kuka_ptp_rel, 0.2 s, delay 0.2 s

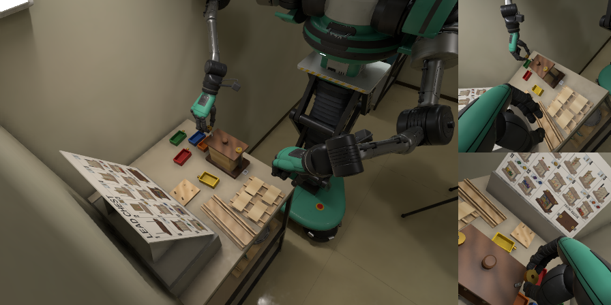R joints 88 75 -116 117 -140 41 -118, 446 -278 978, 1 0 -100, 99 11 1, 17, tips 15 30 124, 23 61 125, 6 63 125, -10 43 56, -22 41 51. L joints 55 24 -29 73 78 -101 -72, 526 136 1109, 9 -2 -100, 21 98 0, 13, tips 15 -33 124, 24 -61 125, 7 -61 125, -10 -40 66, -21 -39 60. Torso joints 405. Base. Camera 862 297 1672, -41 -48 -78, -67 74 -9

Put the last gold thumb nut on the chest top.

R: PTP_REL {A1 -0.05, A2 0.14, A3 -0.02, A4 0.13, A5 -0.14, A6 -0.02, A7 0.05}
R: GRIP(2.8)
